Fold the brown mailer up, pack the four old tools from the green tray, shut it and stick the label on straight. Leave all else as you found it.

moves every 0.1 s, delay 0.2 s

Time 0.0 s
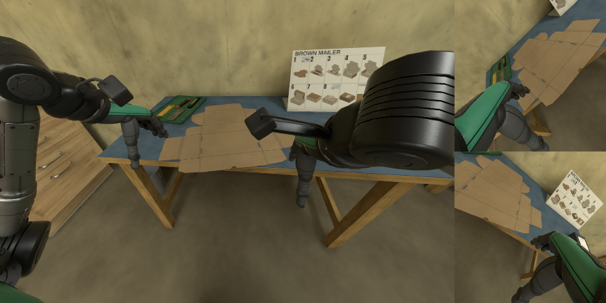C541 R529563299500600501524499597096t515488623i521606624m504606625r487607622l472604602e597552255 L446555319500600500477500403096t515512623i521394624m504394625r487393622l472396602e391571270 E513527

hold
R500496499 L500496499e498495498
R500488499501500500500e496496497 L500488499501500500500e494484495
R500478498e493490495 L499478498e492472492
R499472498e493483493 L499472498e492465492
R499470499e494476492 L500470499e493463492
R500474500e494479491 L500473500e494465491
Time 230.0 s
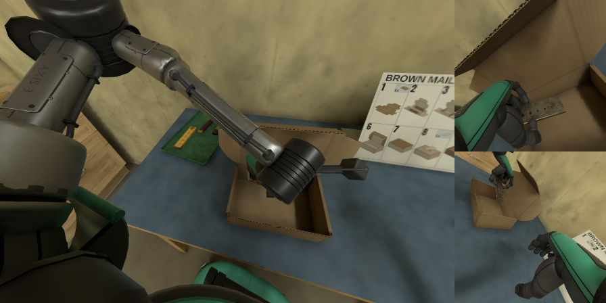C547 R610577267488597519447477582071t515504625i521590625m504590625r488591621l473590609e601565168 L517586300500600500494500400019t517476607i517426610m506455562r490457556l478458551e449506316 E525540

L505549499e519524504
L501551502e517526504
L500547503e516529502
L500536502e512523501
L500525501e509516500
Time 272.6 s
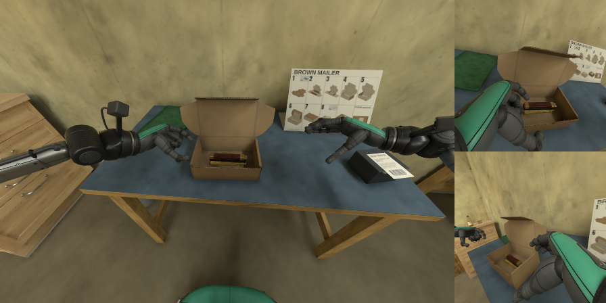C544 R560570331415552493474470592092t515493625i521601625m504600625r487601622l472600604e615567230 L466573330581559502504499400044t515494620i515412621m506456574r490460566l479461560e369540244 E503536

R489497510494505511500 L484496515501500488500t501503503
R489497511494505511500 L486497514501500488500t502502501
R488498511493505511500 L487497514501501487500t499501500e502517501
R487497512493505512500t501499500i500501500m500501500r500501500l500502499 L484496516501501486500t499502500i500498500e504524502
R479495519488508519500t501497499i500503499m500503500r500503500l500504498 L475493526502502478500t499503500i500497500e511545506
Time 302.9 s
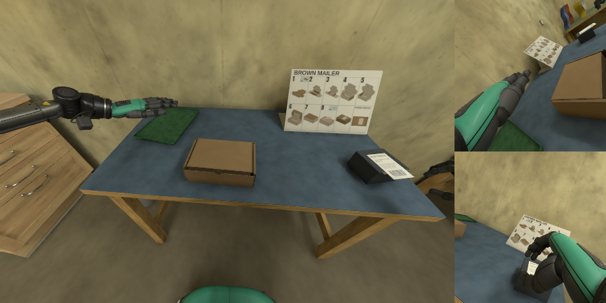C544 R634583302454570554492436576030t516525623i523570625m506571625r490540565l479539559e620515206 L433574361538589524426545451029t555396574i527356597m504347602r482356597l460377585e375530260 E503536

hold
Ri500501500
hold
Lt502501501i500501501
Lt516514508i498507508m500504504r500501501
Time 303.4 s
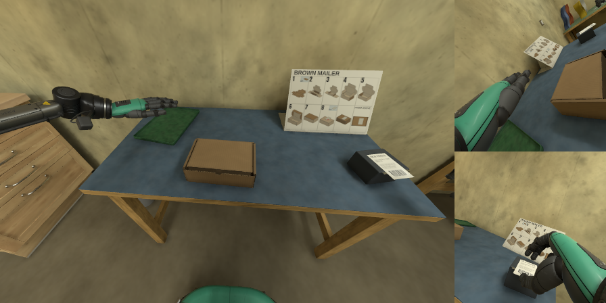C544 R643583300451567555492433574034t515523624i524572626m507572625r490540566l479539559e622522211 L433574361538589524426545451029t555396574i527356597m504347602r482356597l460377585e375530261 E503536

Lt522541526i497517516m500515513r502508509l501502503
R500499500 Lt506570542i495530523m500531520r503519516l504505506
Lt466588542i496530519m500534517r504525518l508511512
Lt445577525m500530510r504527515l510517515
Lt454548506m500516503l507513511
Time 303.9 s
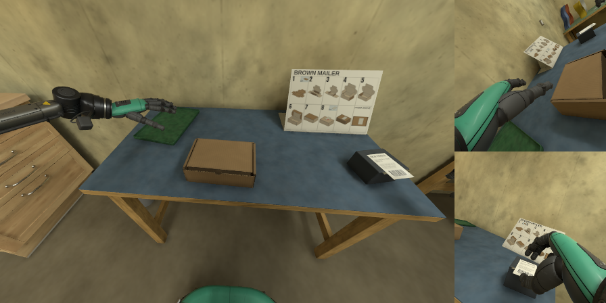C544 R643583300451567556492433574034t515522624i524572626m507572625r490540566l479539559e622522211 L433574361538589524426545451058t574448608i523380617m504371620r484369610l463380589e375530260 E503536

Lt477523497r501511504
Lt489508498m500502500
R500505503502500500500i500499500m500499500 Lt493502499l501500500
R500519512507500501500 Ll502501501
R500531520512499501500t500502500
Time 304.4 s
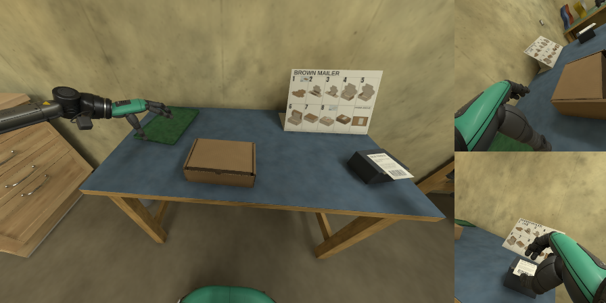C544 R643583300451567556492433574034t515522624i524572626m507572625r490540566l479539559e622522211 L433574361538589524426545451096t518512623i521394624m504393625r488393622l471396602e375530260 E503536

R500538524514499502500t501506499i499497499m500497499r500500499l500500499 Ll501500500
R500534525513499502500t501500500i500499500m500499500r499500500l501500500 Ll500499500
R498528524509500501500t500503500i500497500m500498500r500500499
R497519522t500499501i500500501m500500501r500500501l500500501
R497510520
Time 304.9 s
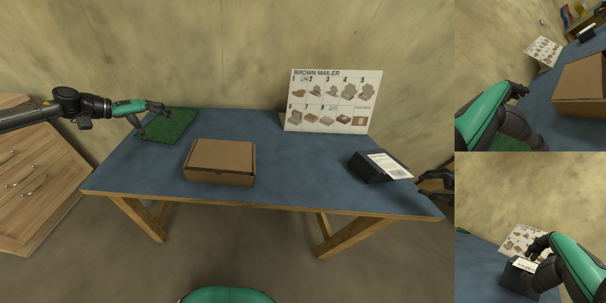C544 R643597311448553566492419559029t515525624i524569625m506569625r490540566l479539559e623540222 L433574361538589524425545451096t515512623i521394624m504393625r487393622l472396602e375530260 E503536

R497504518
R498502517m500499500
R498501515
R499500509
hold
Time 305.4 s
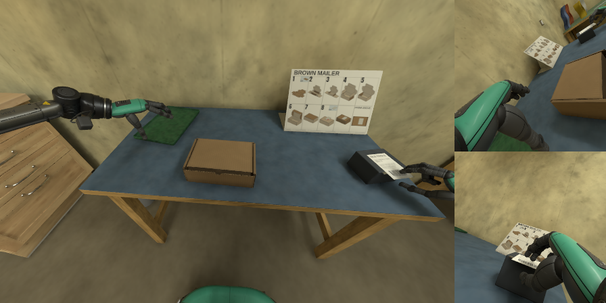C544 R642601321448552568492418557029t515525625i523569626m506569626r490540566l478539560e621551230 L433574361538589524426545451096t515512623i521394624m504393625r487393622l473397603e375530260 E503536

R501499500501500500500
Rt500506500i500493500m500495500
Rm500494500
Rt500506500i500492500m500494500
Rt500505499i500492499m500494499
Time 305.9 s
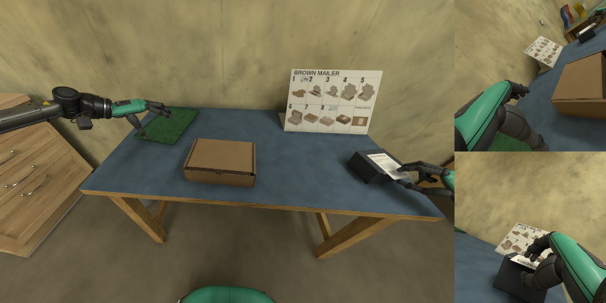C544 R641601322448552568492418557023t515528625i524566626m506566626r490540566l478539560e620552232 L433574361538589524426545451096t515512623i521394624m504393625r487393622l473397603e375530261 E503536

Rt500505500i500493500m500494500
Rt500505500i500493500m500495500
Ri500494500m500495500
Rt500505500i500495499m500500499
Rt500506500
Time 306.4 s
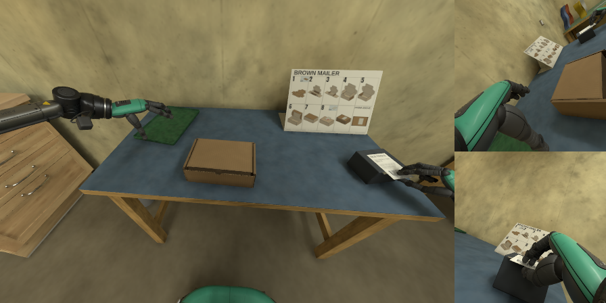C544 R642601322448552568492418557006t515535625i524555626m507558626r490540566l478539560e620552232 L433574361538589524426545451096t515512623i521394624m504393625r487393622l473397603e375530261 E503536

Rt500503499i500498499m500497499
Rt500506497i499495498m499493498r500500498l501500499
Rt501511495i498492497m499491497r500500497l501500497
Rt501514495i497492497m499490496r500500497
Rt502512496r500500497l501500497
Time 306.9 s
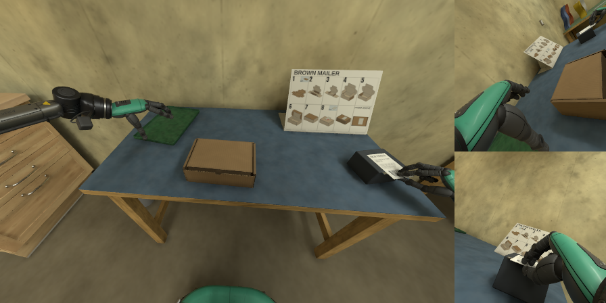C544 R641601322448552568492418556001t515538624i524551625m506558626r490540565l479539559e620552232 L433574361538589524426545451096t515512623i521394624m504393625r487393622l473397603e375530261 E503536

R500502499i498492497r500500497l501500497
Rr500500497
Rr500500497l500500498
Rr500500497l500500498
hold
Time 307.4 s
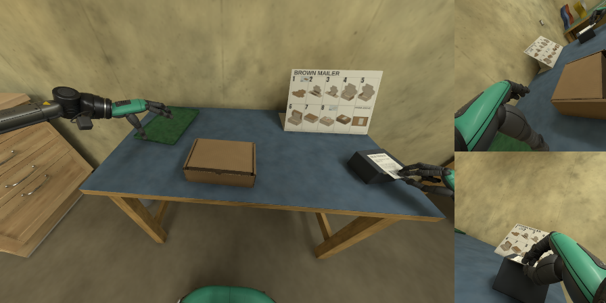C544 R641601322448551568492418556000t515540624i524551625m506557626r490540561l479539555e620552232 L433574361538589524426545451096t515512623i521394624m504393625r487393622l473397603e375530260 E503536

Rr500501498l500501498
hold
L501500500t500495502i500502501m500502500r500502500l500502501
R500497496i497491497r499501499l500501499 L510503501500502501500t500492502i500507502m500508500r500507500l500504502
R501490493 L521507502499504502500t500491501i500511501m500512500r500512500l500505503
R501482491 L528510502499506503500t500489500i500513500m500512500r500511500l499507503
